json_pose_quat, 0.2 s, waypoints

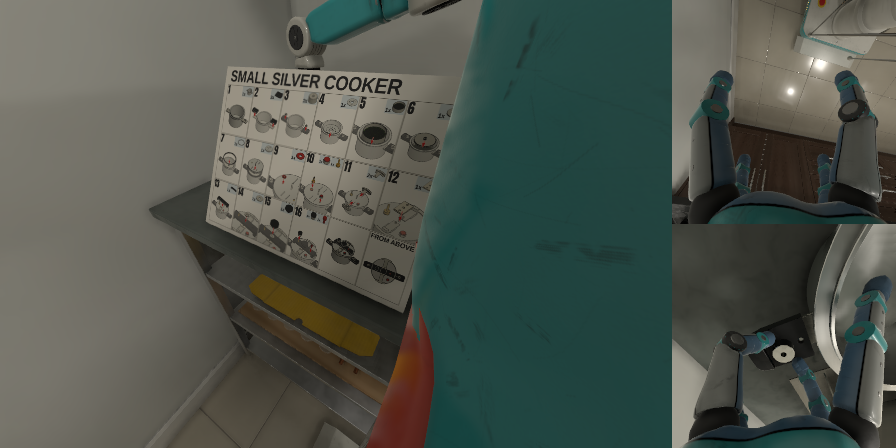R 495 -598 96, 0 -1 -100, -36 93 -1, 31, tips 0 -22 123, 93 0 111, 0 22 123, -93 0 112. L 300 297 167, 0 0 -100, -50 -87 0, 126, tips 0 73 123, 73 0 123, 0 -73 123, -73 0 123. Base. Head -60 38. Camera 119 -75 290, 39 -68 -62, -87 -50 0
{"right": {"position": [0.495, -0.598, 0.096], "rotation": [0.001, -0.184, 0.983, -0.003], "gripper": 0.031, "thumb": [0.000, -0.022, 0.123], "index": [0.093, 0.000, 0.111], "middle": [0.000, 0.022, 0.123], "ring": [-0.093, 0.000, 0.112]}, "left": {"position": [0.300, 0.297, 0.167], "rotation": [0.001, -0.966, 0.258, 0.000], "gripper": 0.126, "thumb": [0.000, 0.073, 0.123], "index": [0.073, 0.000, 0.123], "middle": [0.000, -0.073, 0.123], "ring": [-0.073, 0.000, 0.123]}, "base": [0.000, 0.000, 0.000], "head": [-1.046, 0.662]}

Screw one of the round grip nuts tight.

{"right": {"position": [0.496, -0.598, 0.095], "rotation": [0.001, -0.221, 0.975, -0.003], "gripper": 0.032, "index": [0.097, 0.000, 0.108], "ring": [-0.095, 0.000, 0.110]}, "head": [-1.044, 0.663]}
